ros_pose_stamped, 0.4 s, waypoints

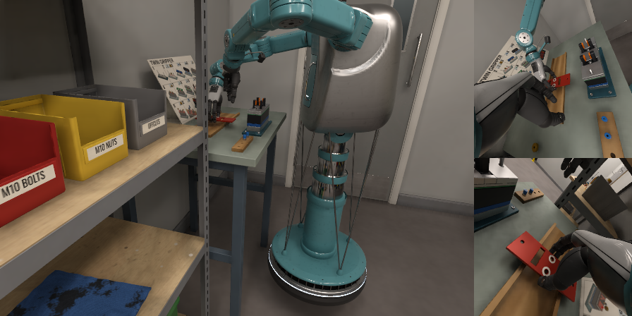R 515 -16 885, -2 -1 -100, 15 99 -2, 52, tips 15 13 124, 24 80 125, 7 80 125. L 422 154 1006, -1 2 -100, -42 91 2, 15, tips 15 -26 125, 15 -68 126, 6 -43 74. Base. Camera 262 1230 1210, 11 -92 -37, -99 -13 3
right_pose: {position: {x: 0.5149, y: -0.0164, z: 0.8846}, orientation: {x: -0.075, y: -0.997, z: 0.008, w: 0.009}}
right_gripper: {position: 0.0516}
right_thumb: {thumb_x: 0.0152, thumb_y: 0.0133, thumb_z: 0.1242}
right_index: {index_x: 0.0240, index_y: 0.0799, index_z: 0.1251}
right_middle: {middle_x: 0.0066, middle_y: 0.0800, middle_z: 0.1252}
left_pose: {position: {x: 0.4218, y: 0.1541, z: 1.0057}, orientation: {x: 0.216, y: -0.976, z: -0.010, w: 0.002}}
left_gripper: {position: 0.0151}
left_thumb: {thumb_x: 0.0146, thumb_y: -0.0256, thumb_z: 0.1246}
left_index: {index_x: 0.0153, index_y: -0.0681, index_z: 0.1259}
left_middle: {middle_x: 0.0065, middle_y: -0.0434, middle_z: 0.0743}
base: {forward: 0.0000, left: 0.0000, turn_left: 0.000}

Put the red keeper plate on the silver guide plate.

right_pose: {position: {x: 0.4959, y: -0.0194, z: 0.9665}, orientation: {x: -0.287, y: -0.958, z: 0.005, w: 0.007}}
right_gripper: {position: 0.0362}
right_thumb: {thumb_x: 0.0171, thumb_y: 0.0233, thumb_z: 0.1232}
right_index: {index_x: 0.0230, index_y: 0.0751, index_z: 0.1252}
right_middle: {middle_x: 0.0065, middle_y: 0.0751, middle_z: 0.1242}
left_pose: {position: {x: 0.4218, y: 0.1538, z: 1.0056}, orientation: {x: 0.216, y: -0.976, z: -0.010, w: 0.002}}
left_gripper: {position: 0.0156}
left_thumb: {thumb_x: 0.0148, thumb_y: -0.0256, thumb_z: 0.1246}
left_index: {index_x: 0.0148, index_y: -0.0686, index_z: 0.1258}
left_middle: {middle_x: 0.0064, middle_y: -0.0435, middle_z: 0.0745}
base: {forward: 0.0000, left: 0.0001, turn_left: 0.000}
